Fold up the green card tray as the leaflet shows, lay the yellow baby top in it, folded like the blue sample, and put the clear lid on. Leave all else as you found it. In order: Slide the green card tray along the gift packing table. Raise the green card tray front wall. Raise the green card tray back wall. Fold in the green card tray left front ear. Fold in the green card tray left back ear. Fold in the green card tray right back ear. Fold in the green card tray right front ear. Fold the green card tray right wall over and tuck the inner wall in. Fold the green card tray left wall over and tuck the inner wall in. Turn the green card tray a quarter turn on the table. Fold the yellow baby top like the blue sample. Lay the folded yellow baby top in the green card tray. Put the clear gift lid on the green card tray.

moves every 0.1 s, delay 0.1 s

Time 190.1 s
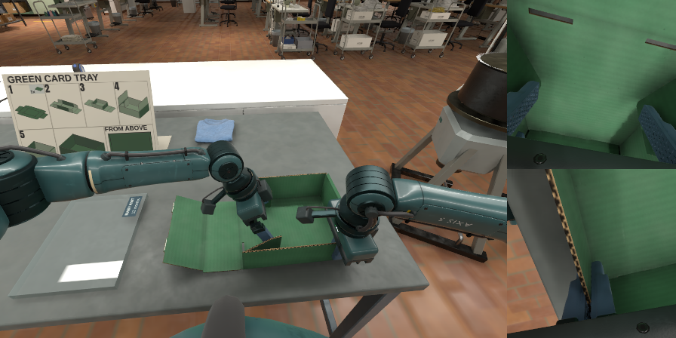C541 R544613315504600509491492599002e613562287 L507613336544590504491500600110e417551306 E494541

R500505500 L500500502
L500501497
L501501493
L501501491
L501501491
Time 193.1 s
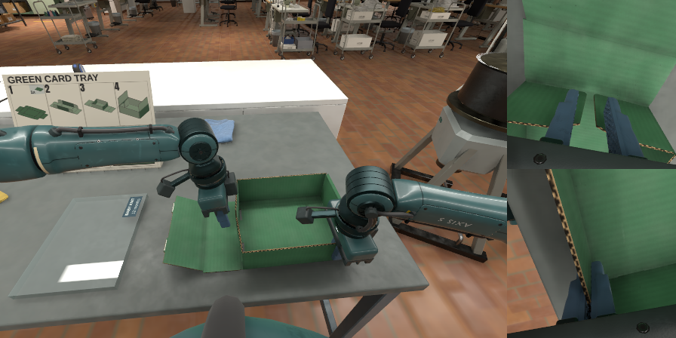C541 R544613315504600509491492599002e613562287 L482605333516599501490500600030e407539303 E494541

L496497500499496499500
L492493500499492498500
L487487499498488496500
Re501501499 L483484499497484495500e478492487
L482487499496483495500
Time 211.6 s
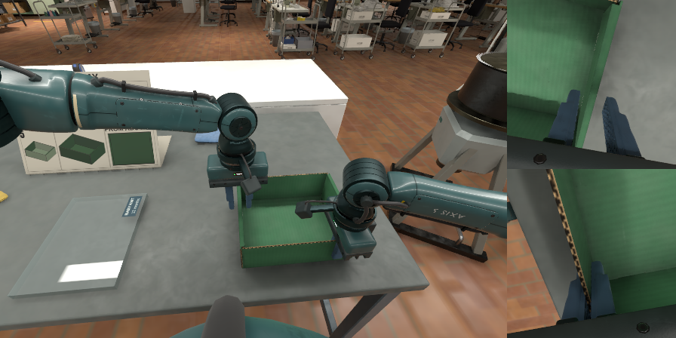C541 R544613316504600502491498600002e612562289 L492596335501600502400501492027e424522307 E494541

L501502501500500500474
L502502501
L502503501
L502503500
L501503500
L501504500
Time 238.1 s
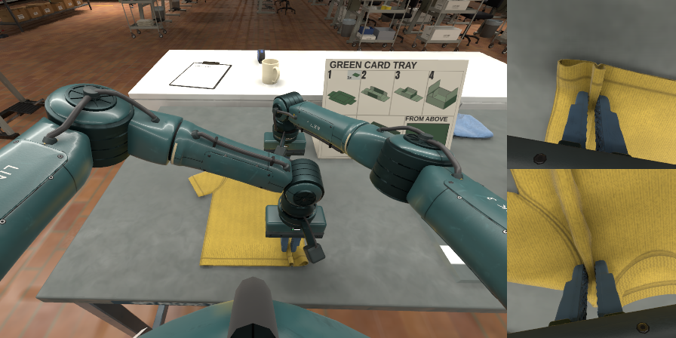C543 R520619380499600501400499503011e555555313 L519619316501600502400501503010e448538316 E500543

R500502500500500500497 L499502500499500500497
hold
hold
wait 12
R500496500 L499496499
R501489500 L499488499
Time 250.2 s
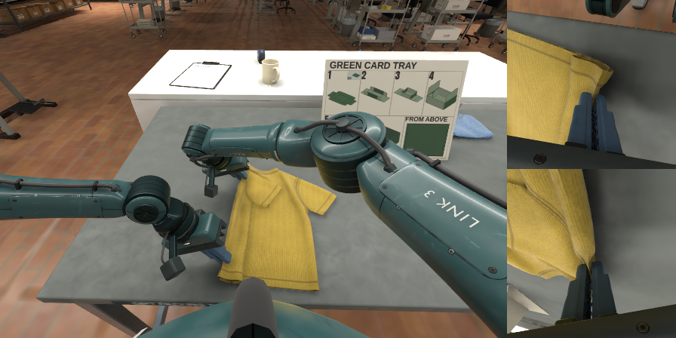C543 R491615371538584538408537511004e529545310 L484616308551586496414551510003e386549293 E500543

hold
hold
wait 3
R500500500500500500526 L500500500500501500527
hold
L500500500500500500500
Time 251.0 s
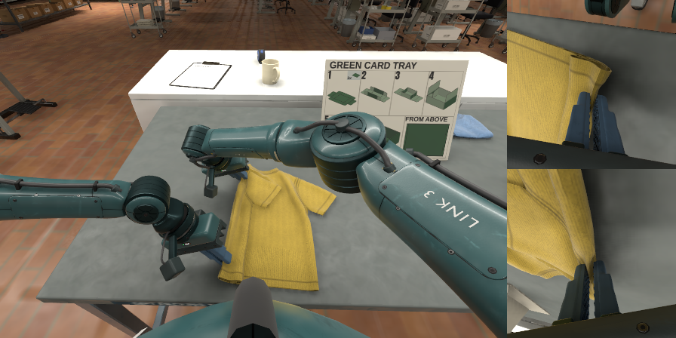C543 R491615371538584538407536511011e529545310 L484616308550586496414550511010e387548294 E500543

hold
hold
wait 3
R498496499 L498496500
R496489496 L495489501
R496481493 L494482501
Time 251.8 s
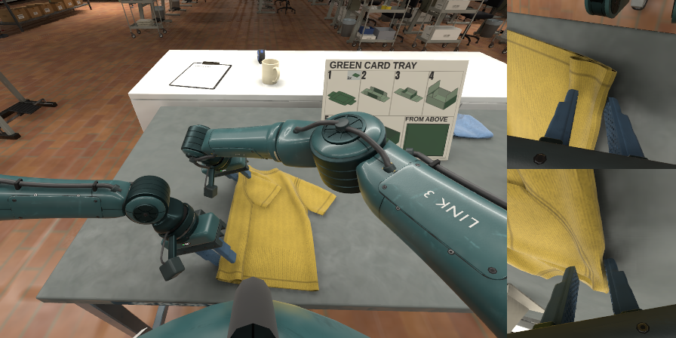C543 R490614371538584538408537511030e529543310 L483615308550586496414551510030e385547293 E500543

R499477491499500501500 L496478500500500501500
R509479492497501503500 L504479499500500503500e505485507
R522485494494501506500 L516484499500500507500
R533492495492502509500 L526490497501500510500
R537494495492502509500 L532493496501499511500
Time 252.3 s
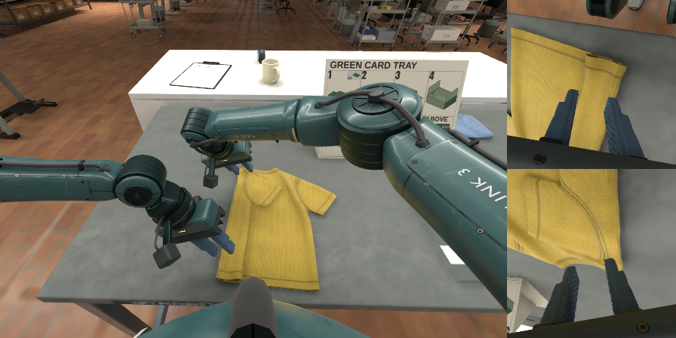C543 R494604367534587535406533510030e539536313 L485606308546589496412546510030e388542296 E500543

R538495495492502509500 L534495495501499511500
R538495495492502509500 L533497495501499511500
R539496495492502509500 L533498495501500511500
R538499494492502508500e543497494 L533500495501500511500
R538502493493501507500e540498492 L532503495501500510500
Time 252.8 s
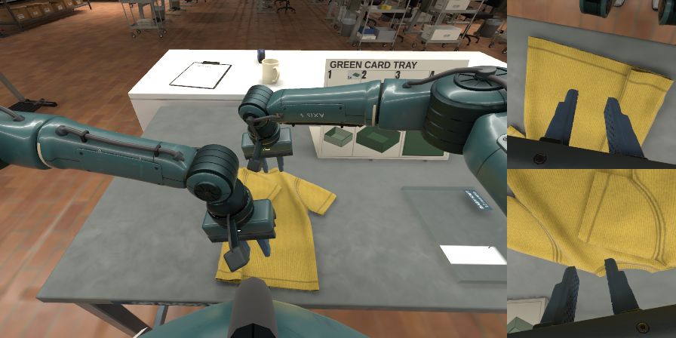C543 R516602364517597519402516510030e571532313 L504603304525597499404525510030e420536314 E500543

R538505492494501506500 L532506496501500510500
R539507490494501506500 L532509496501500510500
R538508489494501506500 L533509496501500510500e553499502
R538508489494500505500 L530508497501500508500e548499498
R538508489494500505500 L524506497501500506500
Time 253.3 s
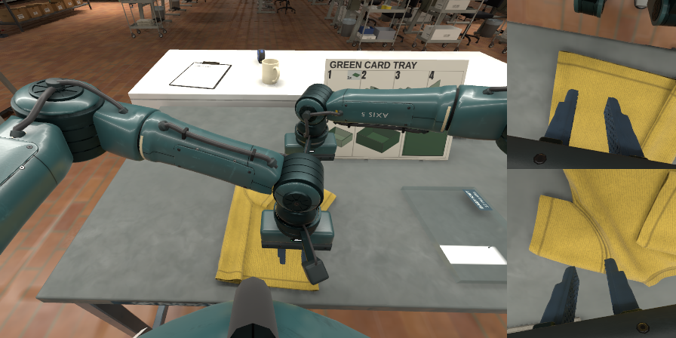C543 R535605359507599509401506510030e588534307 L520607302507600500401507510030e444536316 E500543

R532508490494500504500 L514504498501500504500
R524505494496501504500
R515504496 L501500500
R507502499499500501500
hold
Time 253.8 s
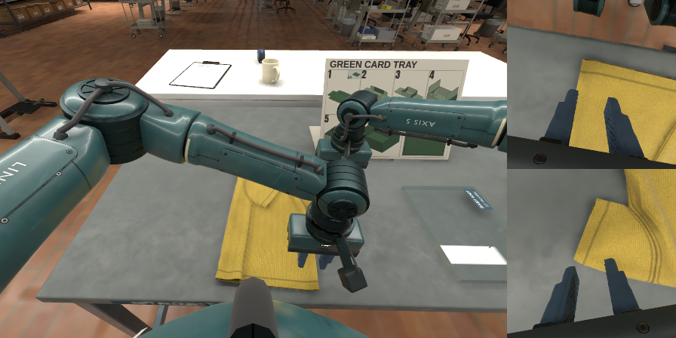C543 R550607355499600501401499511030e600536300 L527608301501600502401500510030e455535315 E500543

hold
hold
R498511499 L499511500
R497522499 L499521500
R498525499 L499523500
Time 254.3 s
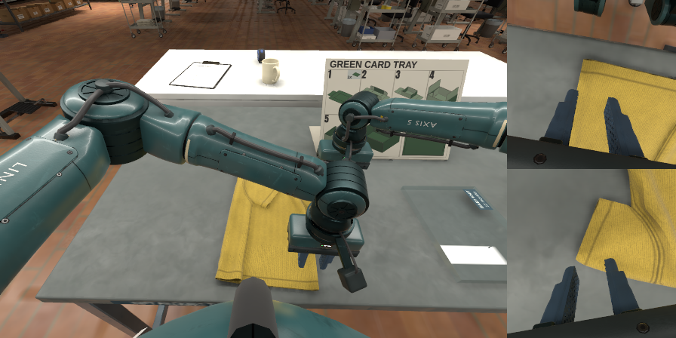C543 R550609355499600501401499510030e600537300 L527610302501600502401501510030e455536315 E500543

R499519500 L500519500
R500513500 L500514500
R500507501 L500508501
R500504500 L500505501
R500503500 L501503500
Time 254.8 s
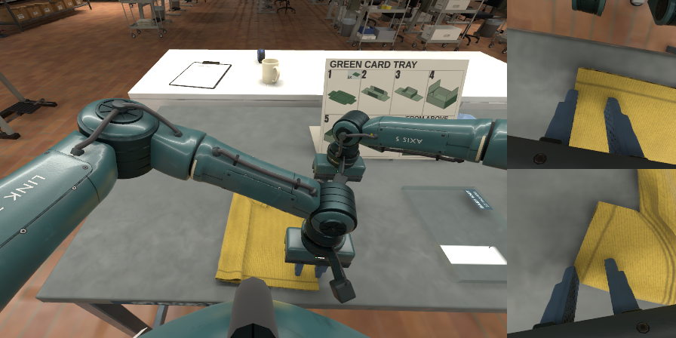C543 R550618355499600501401499510030e599541301 L527619302501600501401501510030e456542315 E500543

L500502500
L500502500
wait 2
R500502500500500500492 L500502500500500500491
hold
R500502500500500500491
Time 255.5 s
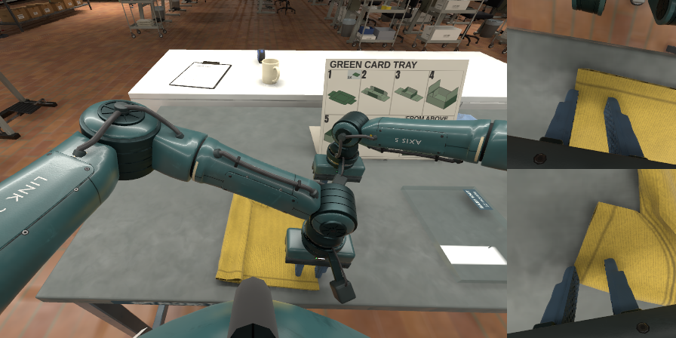C543 R550619355499600501401499510022e599541301 L527619302501600502401501510022e456542315 E500543

R500502500499500500492 L500502501500500500492
hold
R500502500500500500494 L499502500500500500494
hold
R501502500500500500497 L500502500500500500497
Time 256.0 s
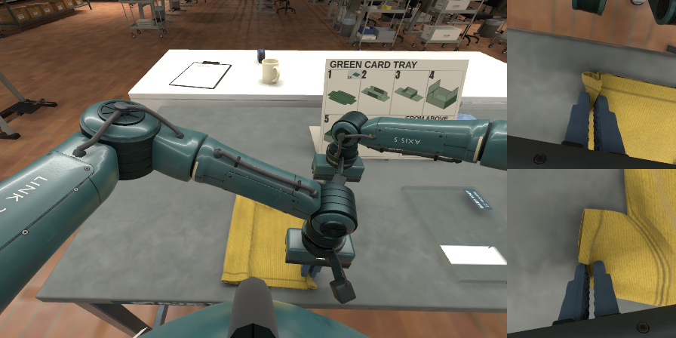C543 R550619355499600501401499510007e598541302 L527619302501600502401501510007e456542315 E500543

hold
R501502499500500500497
hold
L499502500500500500497
hold
hold
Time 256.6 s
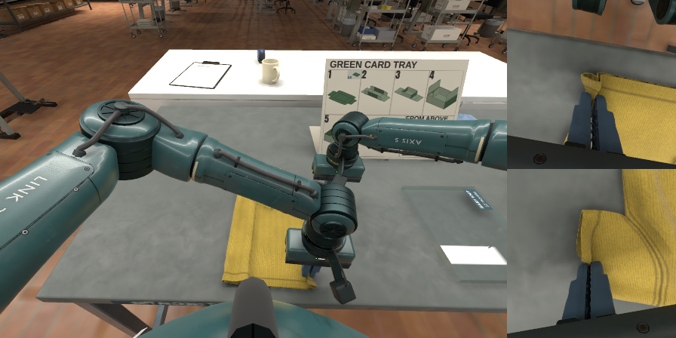C543 R550619355499600501401499510002e599541301 L527619302501600502401501510004e456542315 E500543

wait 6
R500496500499500499500 L500499501499500499500
R499490500500500497500 L499497501499500497500
R495483501501500496500 L498494501499500496500
R491479501501500496500 L498492500500500494500
R487478501501500496500e487484508 L498492500500500494500
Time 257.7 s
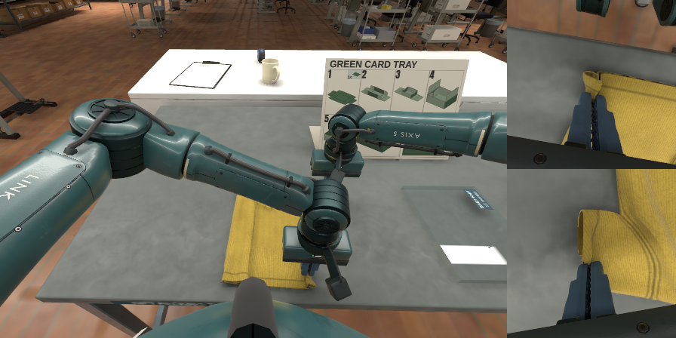C543 R548613355503600502401503510002e598539302 L527617302506600501401506510004e453542315 E500543

R483480500500500495500e484484509 L496493500499500494500
R480481501500500495500e481488510 L495494500499500494500
R478483502501500495500e480493510 L494495501499500493500
R475485502501500495500e477492510 L494495501499499493500
R472486503501500495500 L493495500499500494500
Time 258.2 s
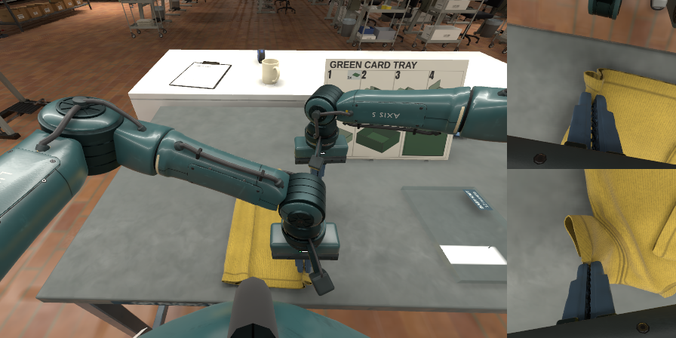C543 R538603356512599503401511510002e589533307 L524614302518598500402518510004e444541316 E500543

R470489503501500495500 L492496501500500494500
R469493503501500495500 L492498501500500494500e481500499
R468498503501499496500 L492499501499500494500e481501498
R468501504501499496500 L492500501499500493500e480503497
R470504503501500495500 L493502501499500493500
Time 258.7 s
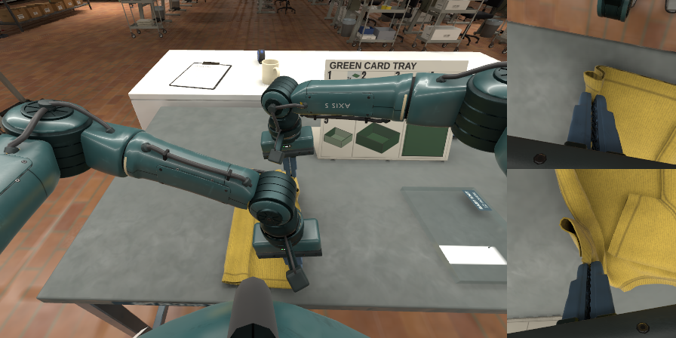C543 R521600358520598504402520510002e572531313 L520613303529596499405529510004e433543316 E500543

R471508502501500495500 L493503501499500494500
R473510503501499496500 L493502501500500494500
R476511502501499495500 L494503500500500493500
R479514502501500495500 L495504500499500493500
R482517502501500496500 L496504500499500494500
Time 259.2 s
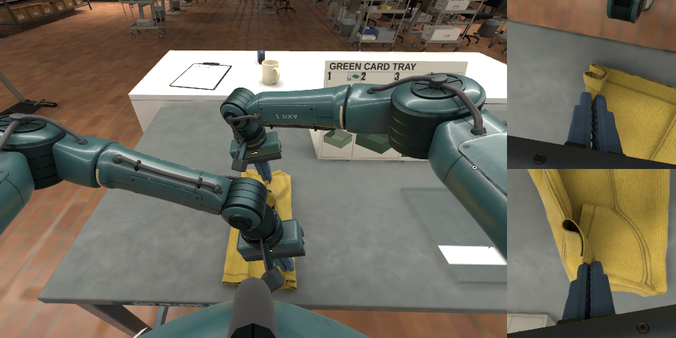C543 R507605359530595506405529509002e553535315 L516615303541591498409541509004e423546314 E500543

R486518502501499496500 L497504500500500494500
R490519501502499495500 L498505500500500494500
R494516500 L499504500500500495500
R496512500501500498500 L500503500499500496500
hold
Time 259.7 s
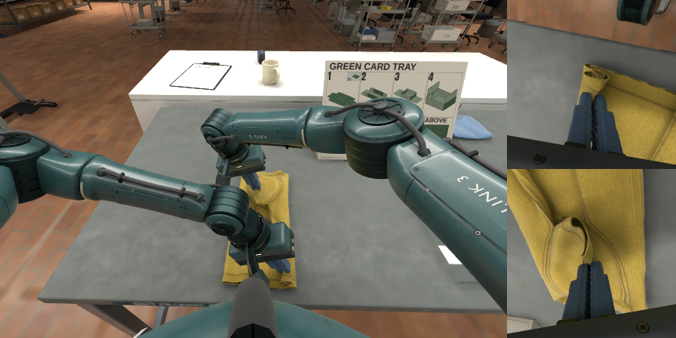C543 R501614360536593508407535510002e540542313 L515617303549587497414550509004e416551311 E500543

R500502500500500499500
hold
hold
R500500500500500501528 L500500500500500502527
R500499500500500502500 L500499500501500504500
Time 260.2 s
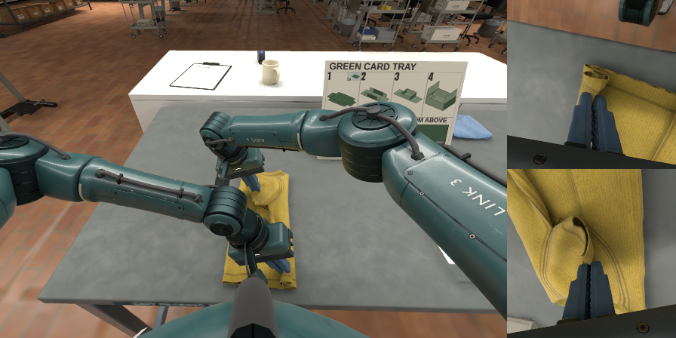C543 R501616360537593508407536510004e539543313 L515617303549587496414550509004e416551311 E500543

R499499501499500504500 L499499500501500508500
R498500501499500506500 L498500500501500512500
R498500500499501508500 L497501500501500513500
R498500500499501509500 L497501500501500511500
R499500500499501506500 L498501500501500507500
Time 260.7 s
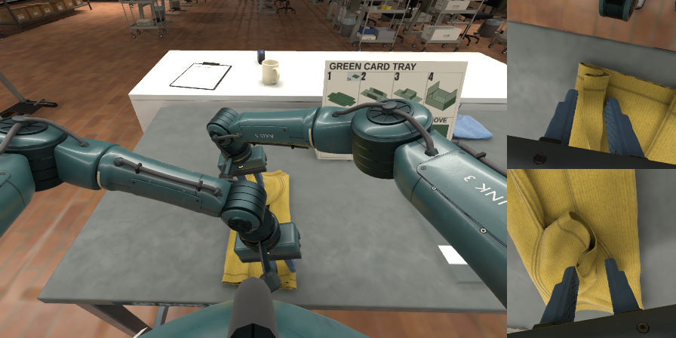C543 R500615360527596506404527510030e543542314 L514617303534594498406534510031e423547314 E500543

R499500500499500502500
hold
hold
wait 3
R500501499
hold
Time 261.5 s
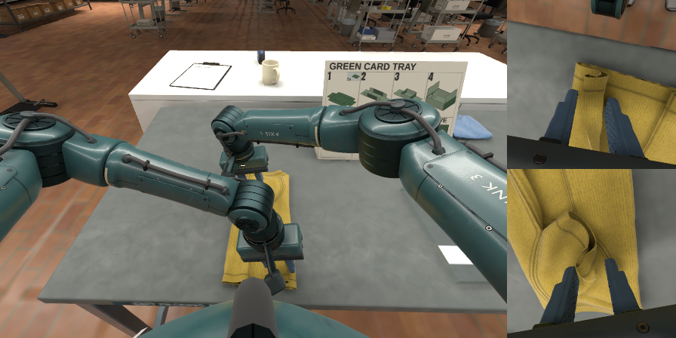C543 R500615360524597505403523510030e545542314 L514618303530595499405530510031e426546314 E500543

hold
hold
R500501500499500507500 L500502500500500508500
R500503499497501514500 L500503500501500515500
R500503500497501516500 L500503500502500517500
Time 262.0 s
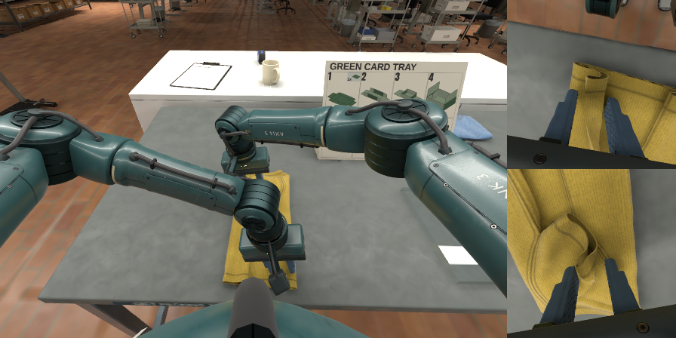C543 R500616360517598504402517510030e548542314 L514618303523597499403523510031e429545315 E500543

R496502500497500514500 L496502500502500516500
R490501499498500509500 L491500501501500512500e518491501
R487501499499500505500 L487500501500500507500e504491501
R485500500 L485500502500500503500
R485500500 L485499501
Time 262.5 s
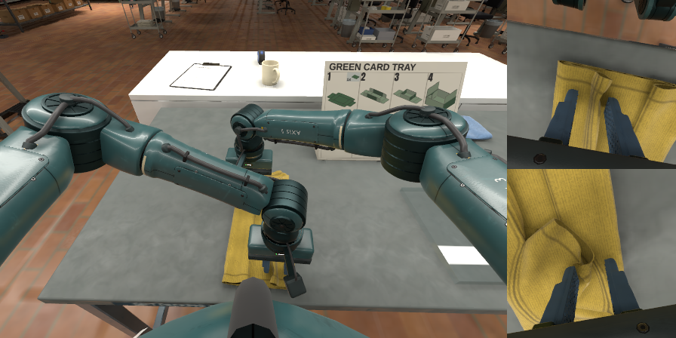C543 R496616360499600500400499510030e555544315 L510618303501600501401501510031e440539316 E500543

R485497501 L486497502
R486498500 L486498501
R489493499500500502500 L485494501500500498500
R492487497501500504500 L483489500500500496500
R497481495501500505500 L484483500500500496500
